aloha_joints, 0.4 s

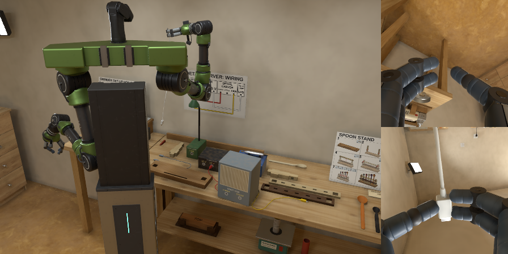R joints 28 58 123 61 -100 -96, 537 -204 1700, 27 94 -19, -96 28 2, 12, tips 0 -15 128, 12 14 130, -12 14 130. L joints 40 -20 133 -24 -76 -120, 326 448 1088, 31 3 -95, -9 100 0, 15, tips 0 17 145, 12 -16 146, -12 -16 146. Torso joints 829. Base. Camera -1449 -216 2030, 91 -5 -42, -6 -100 0
[0.701, -0.356, 2.313, -0.412, -1.319, -2.094, 0.12, 0.000, 0.017, 0.145, 0.012, -0.016, 0.146, -0.012, -0.016, 0.146, 0.484, 1.008, 2.153, 1.070, -1.743, -1.667, 0.09, 0.000, -0.015, 0.128, 0.012, 0.014, 0.130, -0.012, 0.014, 0.130, 0.829, 0.000, 0.000, 0.000]

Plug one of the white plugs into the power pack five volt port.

[0.698, -0.357, 2.313, -0.414, -1.319, -2.092, 0.13, 0.000, 0.017, 0.145, 0.012, -0.016, 0.146, -0.012, -0.016, 0.146, 0.485, 1.005, 2.153, 1.071, -1.742, -1.668, 0.00, 0.000, -0.006, 0.123, 0.012, 0.007, 0.127, -0.012, 0.007, 0.127, 0.829, 0.000, 0.000, 0.000]
